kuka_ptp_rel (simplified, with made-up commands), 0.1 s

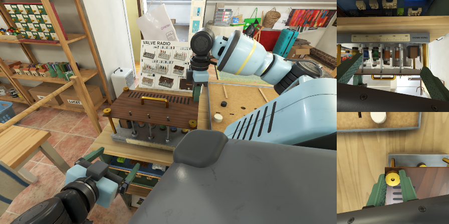R joints -35 83 76 112 92 -106 -20, 348 -535 1005, -1 0 -100, -59 81 0, 24. L joints 106 14 -98 117 -156 40 -130, 411 -170 954, 33 -83 -45, 94 26 20, 110. Torso joints 411. Base. Head -55 40. Camera 160 -70 1327, 44 -63 -64, -82 -57 0

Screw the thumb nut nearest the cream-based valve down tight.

R: GRIP(0.4)
